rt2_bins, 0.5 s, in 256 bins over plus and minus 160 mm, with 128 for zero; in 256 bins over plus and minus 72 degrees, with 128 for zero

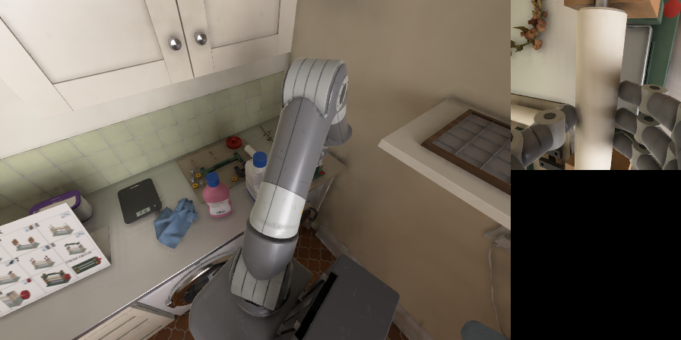R 266 -571 157, 41 -15 -90, -86 27 -43, 37, tips 0 -30 175, 30 29 178, 0 29 178, -30 29 178. Base. Head -49 49. Camera -9 97 861, 43 -49 -76, -75 -66 0

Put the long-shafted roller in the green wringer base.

0 128 127 101 128 128 128 219 128 128 128 128 128 128 128 128 128 128 128 128 128 128 128 128 128
